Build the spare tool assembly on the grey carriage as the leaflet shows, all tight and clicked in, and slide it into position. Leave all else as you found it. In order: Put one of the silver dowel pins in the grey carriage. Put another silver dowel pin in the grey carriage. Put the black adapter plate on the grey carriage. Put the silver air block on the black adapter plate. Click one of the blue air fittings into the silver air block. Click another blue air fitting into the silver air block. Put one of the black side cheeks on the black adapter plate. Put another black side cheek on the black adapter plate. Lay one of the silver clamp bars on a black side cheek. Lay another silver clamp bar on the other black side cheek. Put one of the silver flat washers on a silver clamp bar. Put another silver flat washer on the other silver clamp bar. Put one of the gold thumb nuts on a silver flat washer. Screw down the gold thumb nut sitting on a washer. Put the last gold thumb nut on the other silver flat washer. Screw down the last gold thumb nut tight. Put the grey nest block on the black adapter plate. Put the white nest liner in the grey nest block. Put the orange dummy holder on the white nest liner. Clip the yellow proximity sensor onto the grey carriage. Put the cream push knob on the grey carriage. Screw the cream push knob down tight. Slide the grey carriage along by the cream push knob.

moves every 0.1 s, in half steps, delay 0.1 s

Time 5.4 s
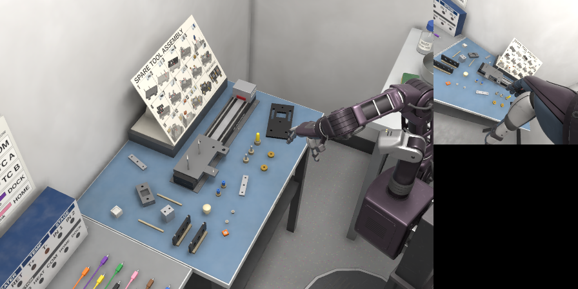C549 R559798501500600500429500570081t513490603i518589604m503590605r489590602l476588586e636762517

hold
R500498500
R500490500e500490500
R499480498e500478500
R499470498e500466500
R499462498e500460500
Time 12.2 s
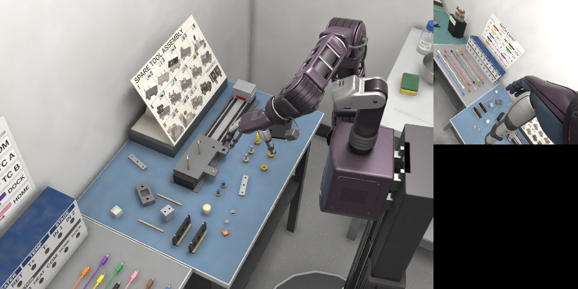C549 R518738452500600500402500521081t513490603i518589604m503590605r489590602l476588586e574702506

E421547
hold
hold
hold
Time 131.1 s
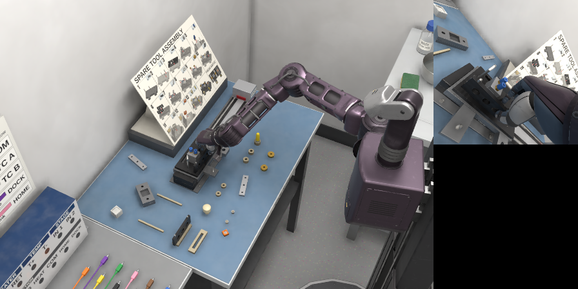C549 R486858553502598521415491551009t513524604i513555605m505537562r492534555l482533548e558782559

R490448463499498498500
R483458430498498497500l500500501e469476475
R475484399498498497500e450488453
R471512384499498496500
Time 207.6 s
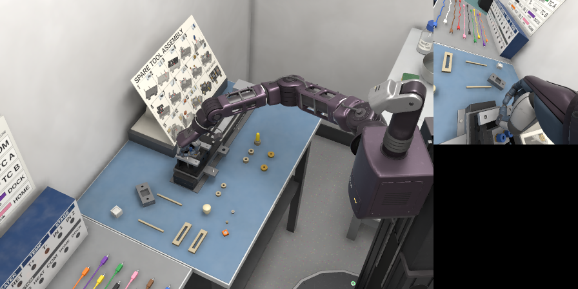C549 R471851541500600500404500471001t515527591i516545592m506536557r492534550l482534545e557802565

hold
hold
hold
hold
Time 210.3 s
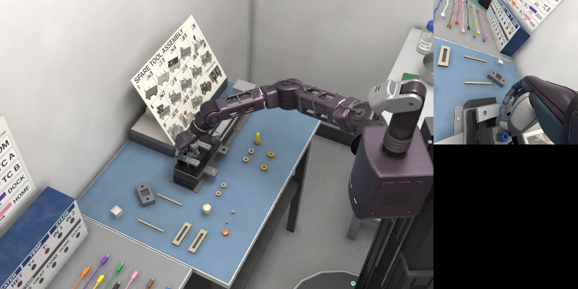C549 R470856542500600500404500471001t515527591i516545592m506536557r492534550l482534545e556804564

R502508499
R502506499
hold
hold
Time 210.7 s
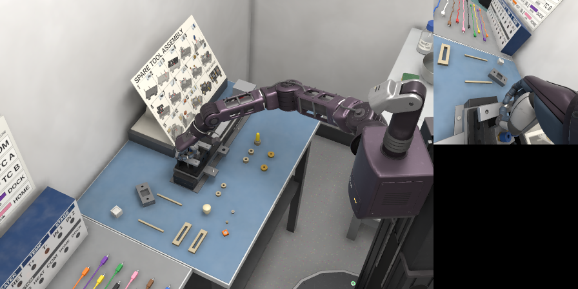C549 R470857542500600500404500471001t515527591i516545592m506536557r492534550l482534545e556804564

hold
Rt500502499i500499499
Rt501500500i500499500
Rt500498500i500502500
Rt500495500i500505500
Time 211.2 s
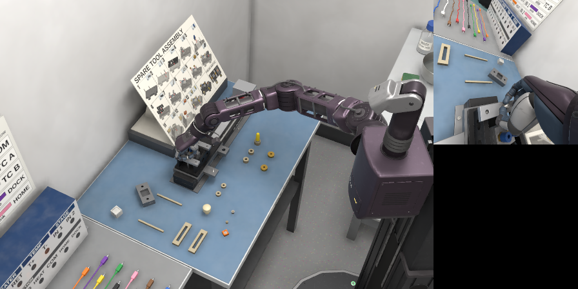C549 R470857542500600500404500471003t516526591i516546592m506536557r492534550l482534545e556804564

Rt499493500i499510500m500500501r500500501l500500501
Rt499498500m500500503r500499502
Rt499501500i499505500m500500504r500499504l500500502
Ri499501500m500500504
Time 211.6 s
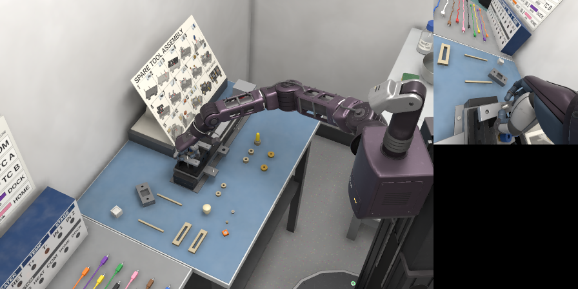C549 R470857542500600500404500471010t515523591i515555592m506536560r492534552l482534547e556804564

hold
Rr500500501l500500501
Rr500500501l500500501
Rl500500501
R501496497
R501488497
R503476497l500499502
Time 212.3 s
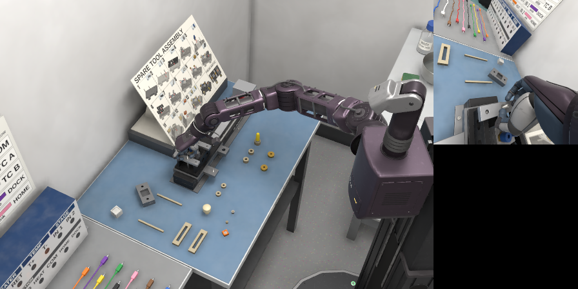C549 R470857542500600500404500471009t515524591i515555592m506536562r492533555l482534549e556804564

R504464499
R502458499l500499501e502478510
R502464499e499482507
R501476497e500486504
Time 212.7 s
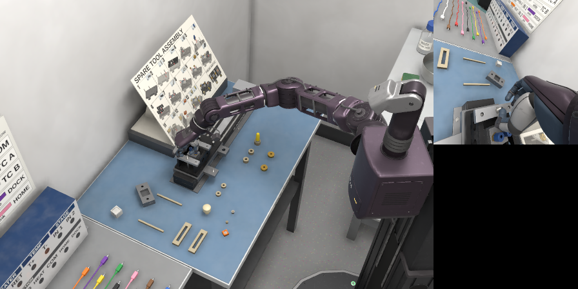C549 R470850542500600500404500471009t515524591i515555592m506536562r492533555l482533550e556801565

hold
hold
hold
hold
R503498497
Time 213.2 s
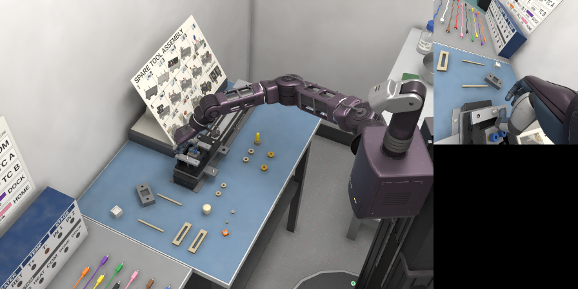C549 R470848542500600500404500471009t515524591i515555592m506536562r492533555l482533550e556800565

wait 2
R502498499
R503500497t500499500i500501500
R517510484
R532524468
R550538452
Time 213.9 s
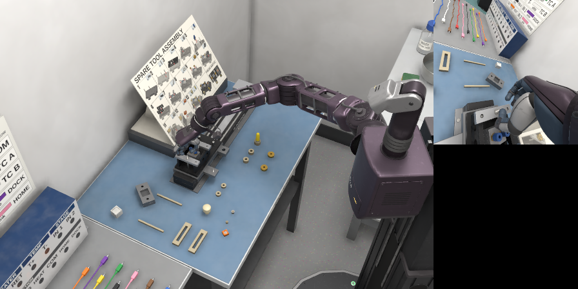C549 R473851540500600500404500471010t514523591i515556592m506536562r492533555l482533550e558801567

R561546441
R572556432
R577560424
R579562423
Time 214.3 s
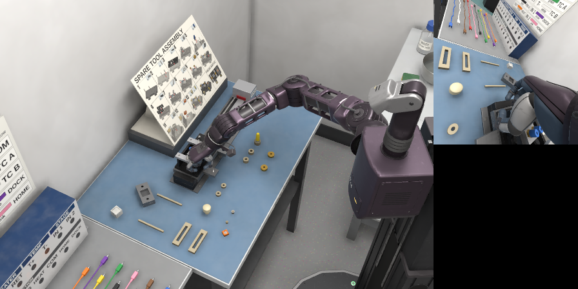C549 R486861527500600500404500471010t514523591i515556592m506536562r492533555l482533550e564806569

R576560426
R570556433
R562550439
R552542447
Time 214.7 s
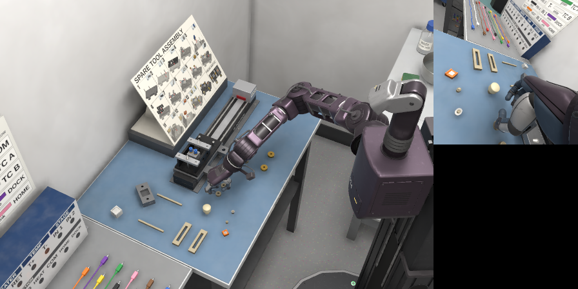C549 R500873514500600500404500471010t514523591i515556592m506536562r492533555l482533550e568813567

R545536456
R537528464
R529522471
R517512483
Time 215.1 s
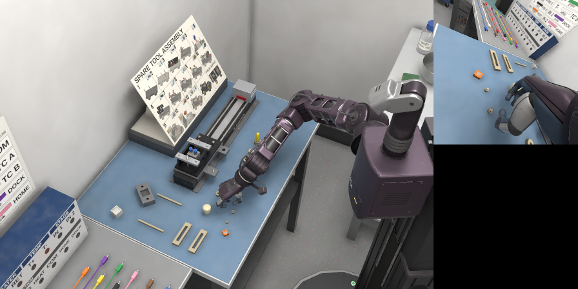C549 R507879506500600500404500471010t514523591i515556592m506536562r492533555l482533550e570819565

hold
R501500497
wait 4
R500500500
hold
R500500500
hold
hold
R500512500
